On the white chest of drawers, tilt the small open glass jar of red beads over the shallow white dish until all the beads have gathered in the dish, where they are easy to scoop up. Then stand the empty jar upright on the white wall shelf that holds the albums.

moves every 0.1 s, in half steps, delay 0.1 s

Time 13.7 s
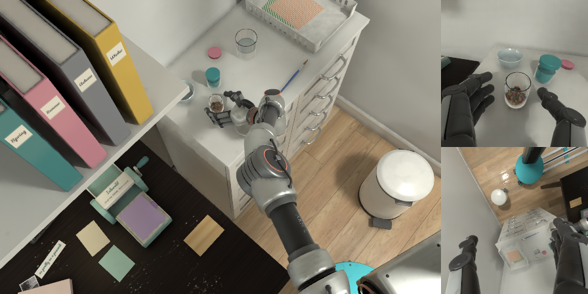C566 R625667386500600500411500455126t500425645i523574647m500574647r477574647e695641353 L482811431427541554559500580073t500549645i523455647m500458647r477458647e513733338

L487514509t500496500i500505500m500505500r500505500
L492510507t500496500i500505500m500505500r500505500
Lt500496500i500505500m500505500r500505500
Lt500495500i500505500m500505500r500505500
Lt500495500i500505500m500505500r500505500
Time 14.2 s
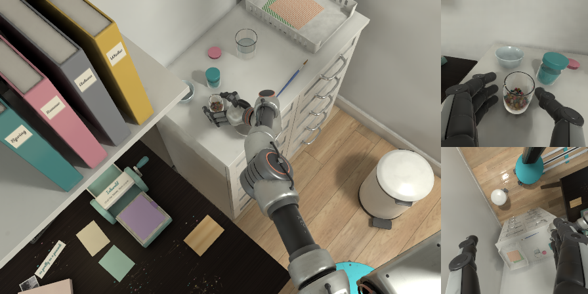C566 R625667386500600500411500455126t500425645i523574647m500574647r477574647e695641353 L480814433427541554560500580060t500543645i523462647m500465647r477465647e515736338

Lt500495500i500505500m500505500r500505500
Lt500495500i500505500m500505500r500505500
Lt500495500i500505500m500505500r500505500
Lt500495500i500506500m500505500r500505500
Lt500495500i500506500m500505500r500505500
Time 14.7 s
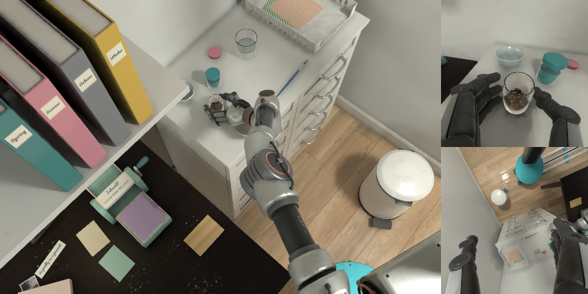C566 R625667386500600500411500455126t500425645i523574647m500574647r477574647e695641353 L480814433427541554560500580047t500537645i523469647m500472647r477472647e515736338

Lt500495500i500506500m500505500r500505500
Lt500500499i500506500m500505500r500501500
Lt500501500i500506500m500501500
Li500506500
Li500506500
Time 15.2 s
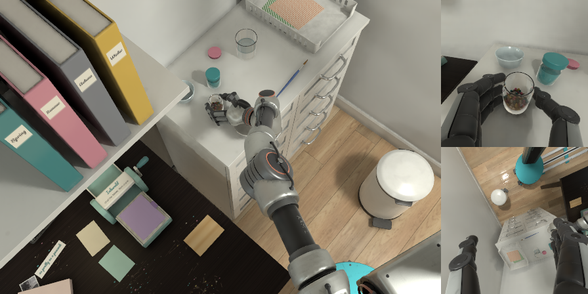C566 R625667386500600500411500455126t500425645i523574647m500574647r477574647e695641353 L480814433427541554560500580045t500537645i523478647m500475647r477474647e515736338

Li500506500
Li500501499m500502499r500502499
Lt500493499i500503499m500504499r500504499
Lt500488498i500505498m500506499r500506499
Lt500485497i500507498m500507498r500507498
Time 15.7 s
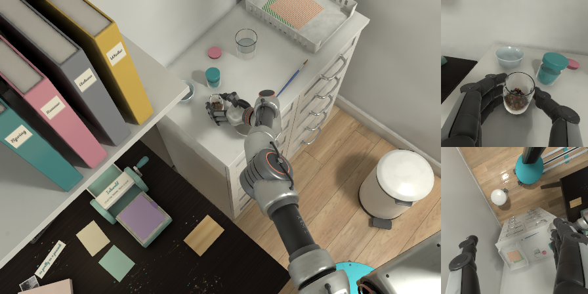C566 R625667386500600500411500455126t500425645i523574647m500574647r477574647e695641353 L480814433427541554560500580042t500537645i523480647m500476647r477475646e515736338

hold
Lt500486497i500507498m500508498r500507498
hold
hold
hold
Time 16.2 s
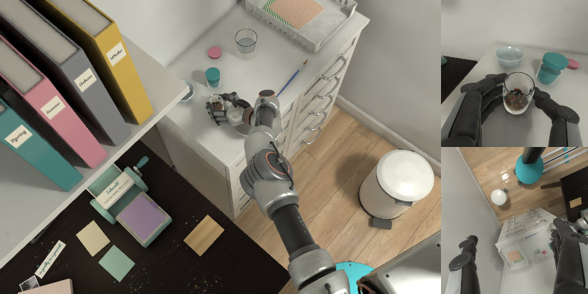C566 R625667386500600500411500455126t500425645i523574647m500574647r477574647e695641353 L480814433427541554560500580041t500536645i523481647m500477646r477476646e515736338

hold
L502486499
L507470496501498497500
L517462493496492489500
L528458489491486480500
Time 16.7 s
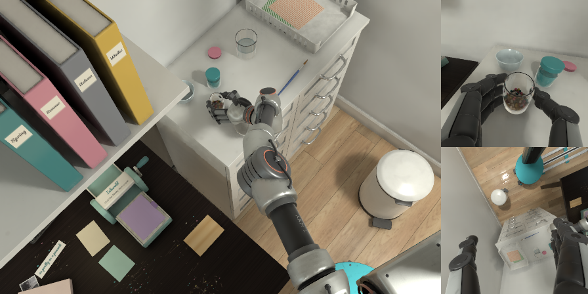C566 R625668386500600500411500455126t500425645i523574647m500574647r477574647e695641353 L482808432427544552557499582041t500536645i523481647m500477647r477476646e512730338

L532464487490484474500
L531474485490484469500
L533480485490484469500
L535482485488484470500
L539484483488484470500
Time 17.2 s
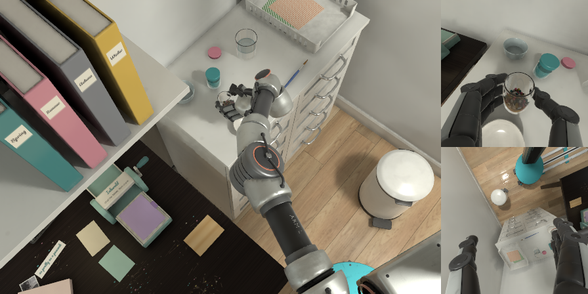C566 R625668386500600500411500455126t500425645i523574647m500574647r477574647e695641353 L491802428435567536543493590041t500536645i523481647m500477647r477476646e508722337

L541488480490484469500
L545490478490484469500
L544492476490484469500
L544496476490484469500
L546498475490484469500
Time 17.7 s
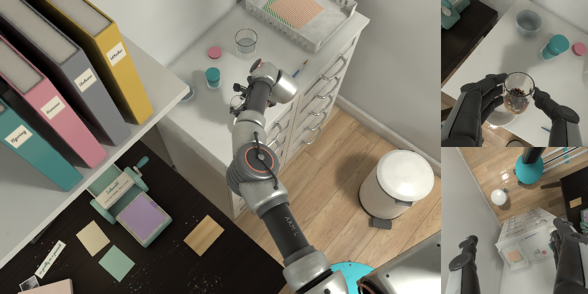C566 R625667386500600500411500455126t500425645i523574647m500574647r477574647e695641353 L504799421453586521527491596041t500536645i523481647m500477647r477476646e505721335

L545500473490484469500
L543502474490486469500
L538502474491488471500
L533502477493488474500
L524504485495492482500
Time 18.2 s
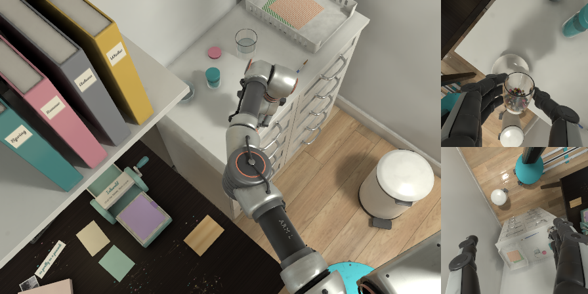C566 R625667386500600500411500455126t500425645i523574647m500574647r477574647e695641353 L516800414476597509512494599041t500536645i523481647m500477647r477476646e502723333

L513504491496496489500
L506502494499498494500
hold
hold
hold
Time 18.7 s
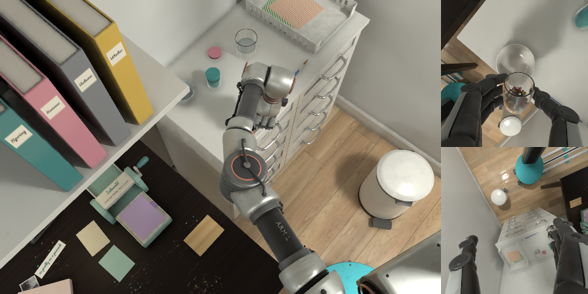C566 R625667386500600500411500455126t500425645i523574647m500574647r477574647e695641353 L518800413481598507510495599041t500536645i523481647m500477647r477476646e501724333

hold
hold
hold
hold
hold
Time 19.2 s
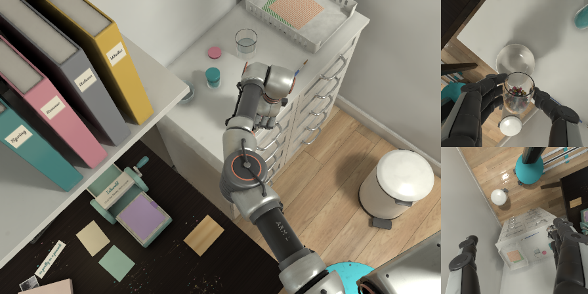C566 R625668386500600500411500455126t500425645i523574647m500574647r477574647e695641353 L518800413481598507510495599041t500536645i523481647m500477647r477476646e501724333

L498502501500498496500
L499504503499496489500
L497508504498492480500
L495512503500490470500
L493514504500488466500
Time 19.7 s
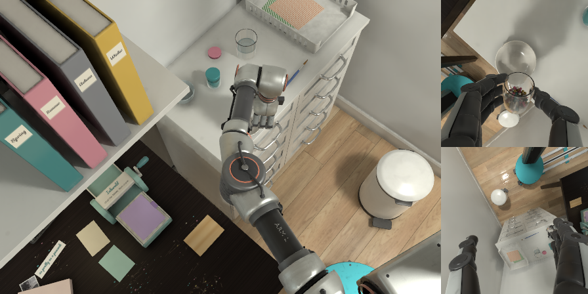C566 R625668386500600500411500455126t500425645i523574647m500574647r477574647e695641353 L518802413496600506503495600041t500536645i523481647m500477647r477476646e499728331

L493514504500488466500
L493514504502488467500
L493512504504488466500
L492510502504488466500
L490510503504488466500
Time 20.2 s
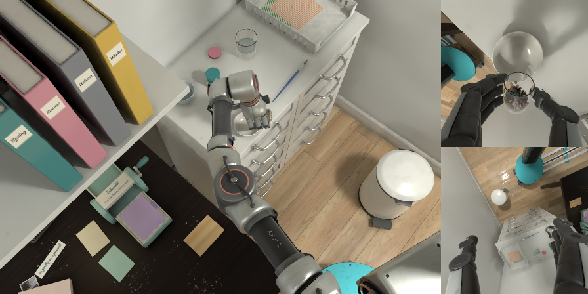C566 R625667386500600500411500455126t500425645i523574647m500574647r477574647e695641353 L516806414527596508490494599041t500536645i523481647m500477647r477476646e496738327

L489508501504488466500
L491504500505488468500
L492500502507488471500
L492498502506490474500
L491498500504492477500
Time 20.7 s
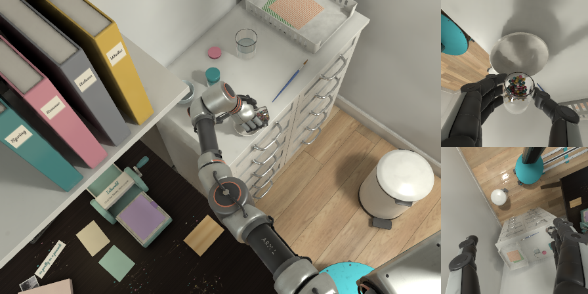C566 R625667386500600500411500455126t500425645i523574647m500574647r477574647e695641353 L514806415553583517477494597041t500536645i523481647m500477647r477476646e493746323

L493498499504494482500
L496498500505494484500
L496498500505494484500
L495500498505494484500
L495498498505494484500
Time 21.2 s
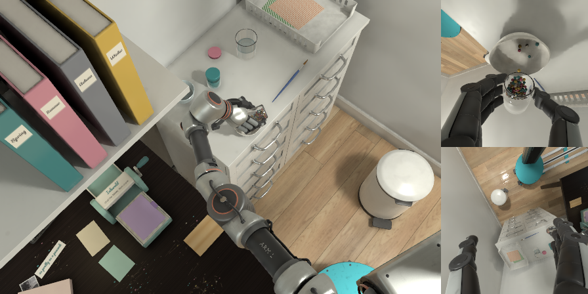C566 R625667386500600500411500455126t500425645i523574647m500574647r477574647e695641353 L513805415564573524471495595041t500536645i523481647m500477647r477476646e493751321

L496500500505494484500
L496498500506494485500
L495498498506494485500
L495500498505494484500
L495500498505494484500
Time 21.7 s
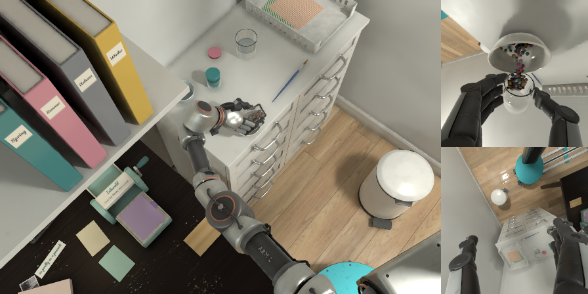C566 R625667386500600500411500455126t500425645i523574647m500574647r477574647e695641353 L511805415573561531464495593041t500536645i523481647m500477647r477476646e492755318

L495500498506494485500
L495498498507494485500
L496498497506494485500
L497500499505494488500
L497498499504496491500
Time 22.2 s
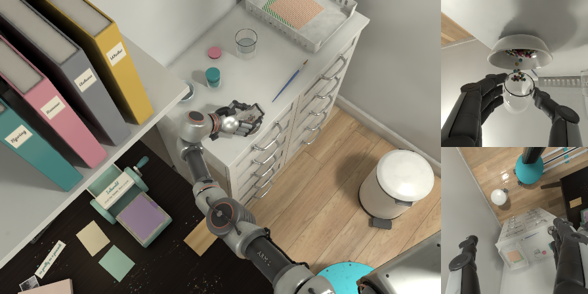C566 R625667386500600500411500455126t500425645i523574647m500574647r477574647e695641353 L510804415578549538458495591041t500536645i523481647m500477647r477476646e492760315

L497500499
hold
hold
hold
hold
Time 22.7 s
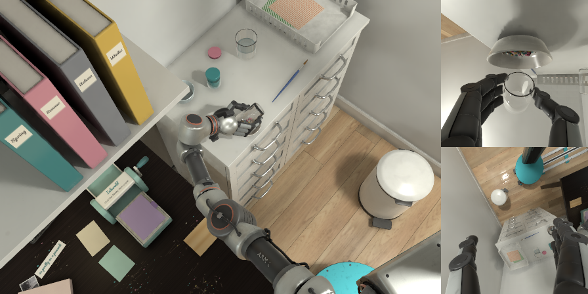C566 R625668386500600500411500455126t500425645i523574647m500574647r477574647e695641353 L510804415579547539458495590041t500536645i523481647m500477647r477476646e493760315

hold
hold
hold
L503494501497500504500
L504486503497502511500
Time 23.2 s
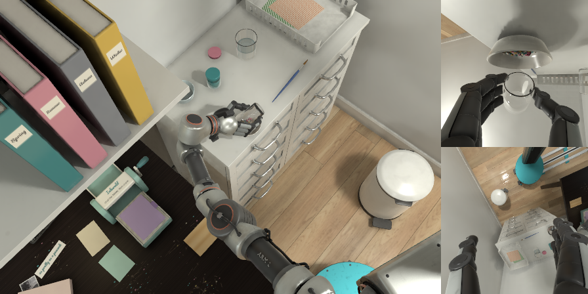C566 R625668386500600500411500455126t500425645i523574647m500574647r477574647e695641353 L510804415578548539458496591041t500536645i523481647m500477647r477476646e492760315

L507474505494504519500
L511462508490506528500
L518450513488506532500
L521444518489506534500
L524440519491508534500
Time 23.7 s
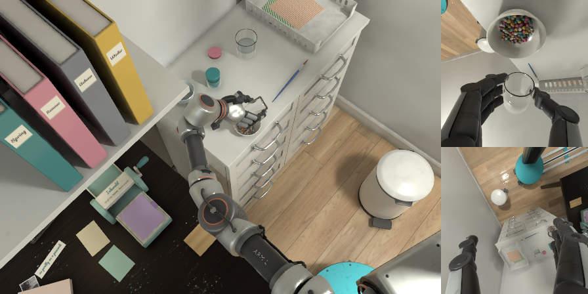C566 R625667386500600500411500455126t500425645i523574647m500574647r477574647e695641353 L514793418565570530464493593041t500536645i523481647m500477647r477476646e488747318

L524436519491508534500
L522432520491506534500
L519430517491508534500
L516428516491508534500
L510426515491506534500
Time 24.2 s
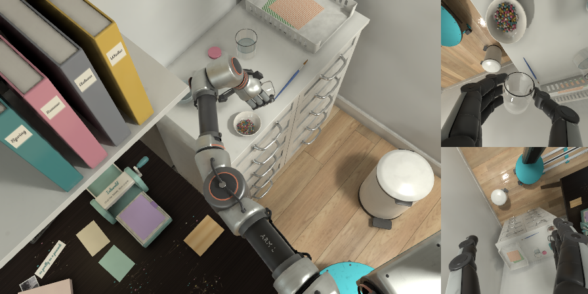C566 R625667386500600500411500455126t500425645i523574647m500574647r477574647e695641353 L519775423540590520473490596041t500536645i523481647m500477647r477476646e494727328

L504424511492508536500
L496424509494508535500
L489426506494508535500
L484426500494508535500
L476426497494508535500
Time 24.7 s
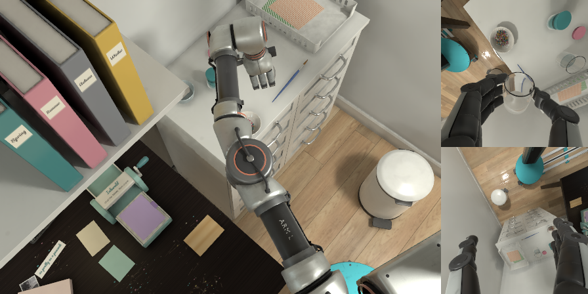C566 R625668386500600500411500455126t500425645i523574647m500574647r477574647e695641353 L516754424509599513484489598041t500536645i523481647m500477647r477476646e506707335

L469428494494506535500
L463430491495506537500
L457432487495504537500
L450434484494502535500
L445436482494502535500
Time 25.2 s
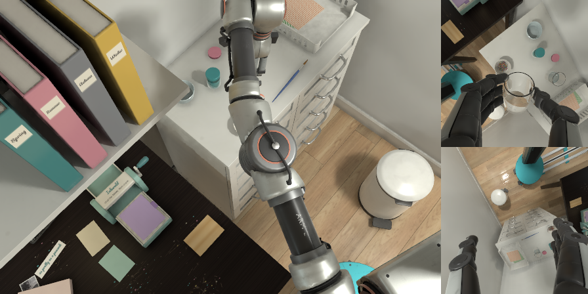C566 R625668386500600500411500455126t500425645i523574647m500574647r477574647e695641353 L504735421475597508492490599041t500536645i523481647m500477647r477476646e514693335

L441438480495502537500
L437442477495500537500
L434446475494500535500
L431450474494500535500
L430454472493500538500
